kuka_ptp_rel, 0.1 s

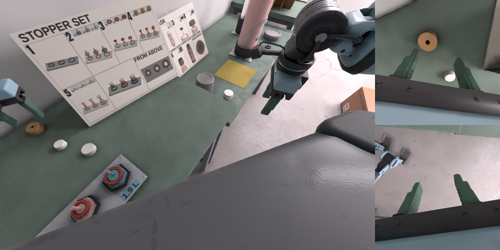R joints 134 77 -104 129 -84 90 0, 377 -349 119, 0 0 -100, 78 -63 0, 60. L joints 109 45 -81 72 84 -93 27, 604 359 78, 0 0 -100, 2 -100 0, 66. Torso joints 415. Base. Camera 175 -24 458, 51 -18 -84, -34 -94 0

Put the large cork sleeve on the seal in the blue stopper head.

R: PTP_REL {A1 0.05, A2 0.03, A3 0.04, A4 0.01, A5 0.04, A6 0.05, A7 -0.02}
L: PTP_REL {A1 0.31, A2 0.00, A3 -1.26, A4 -1.16, A5 0.53, A6 1.03, A7 -1.04}
